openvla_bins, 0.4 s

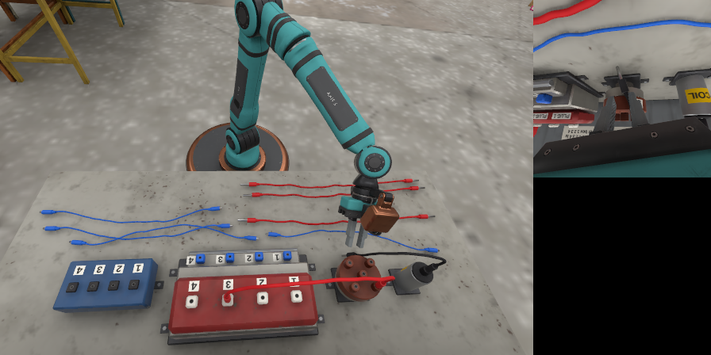R 243 179 689, -16 98 11, 97 13 21, 24. Base. Camera 720, 8 -59 -81

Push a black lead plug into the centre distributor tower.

125 146 136 125 132 137 55 128 128 128
